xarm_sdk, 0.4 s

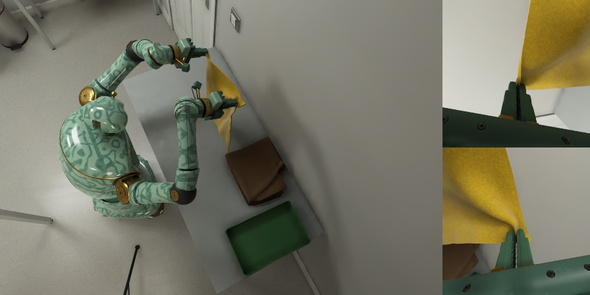R 630 -173 1297, 90 -1 -44, 44 0 90, 5. L 630 77 1298, 92 1 -39, -39 0 -92, 3. Base. Camera 312 -571 2224, 20 26 -94, 89 -45 6
right.set_servo_cartesian([629.7, -172.8, 1296.6, 116.4, 0.3, 89.8])
right.set_gripper_position(36)
left.set_servo_cartesian([629.7, 76.9, 1298.4, -113.2, 0.1, -89.5])
left.set_gripper_position(20)
base.move(0.0, 0.0, 0.0)

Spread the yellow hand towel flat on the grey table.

right.set_servo_cartesian([632.3, -171.7, 1296.9, 116.4, 0.3, 89.7])
right.set_gripper_position(32)
left.set_servo_cartesian([632.2, 77.9, 1298.7, -113.1, 0.1, -89.5])
left.set_gripper_position(5)
base.move(-0.1, 0.1, 0.0)
